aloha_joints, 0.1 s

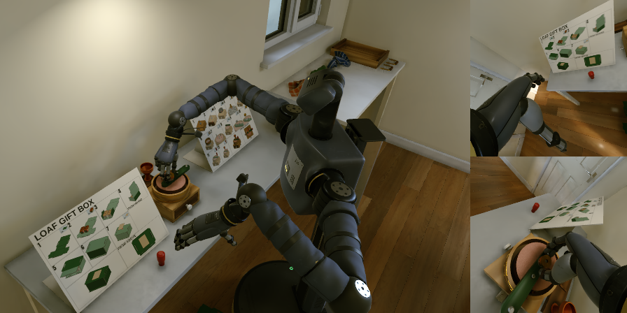R joints 96 60 -105 100 108 -46 -28, 540 -225 962, -1 0 -100, 50 86 -1, 36, tips 15 22 125, 24 72 126, 6 73 126, -10 40 66, -22 39 60. L joints 99 76 -72 126 83 -82 41, 454 284 1137, 0 0 -100, -98 18 0, 96, tips 15 28 114, 21 -121 114, 4 -122 115, -13 -122 112, -29 -118 91. Torso joints 698. Base. Camera 545 941 1954, -18 -77 -61, -98 17 7
[1.723, 1.321, -1.251, 2.198, 1.457, -1.430, 0.710, 1.00, 0.015, 0.028, 0.114, 0.021, -0.121, 0.114, 0.004, -0.122, 0.115, -0.013, -0.122, 0.112, -0.029, -0.118, 0.091, 1.671, 1.041, -1.829, 1.737, 1.890, -0.809, -0.497, 0.37, 0.015, 0.022, 0.125, 0.024, 0.072, 0.126, 0.006, 0.073, 0.126, -0.010, 0.040, 0.066, -0.022, 0.039, 0.060, 0.698, 0.000, 0.000, 0.000]

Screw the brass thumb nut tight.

[1.693, 1.327, -1.235, 2.205, 1.445, -1.423, 0.711, 1.00, 0.015, 0.027, 0.114, 0.021, -0.122, 0.114, 0.004, -0.122, 0.115, -0.013, -0.122, 0.112, -0.029, -0.118, 0.092, 1.473, 0.970, -1.572, 1.565, 2.037, -1.080, -0.970, 0.34, 0.015, 0.026, 0.125, 0.024, 0.068, 0.126, 0.006, 0.069, 0.125, -0.010, 0.040, 0.066, -0.021, 0.039, 0.060, 0.704, 0.000, 0.000, 0.000]
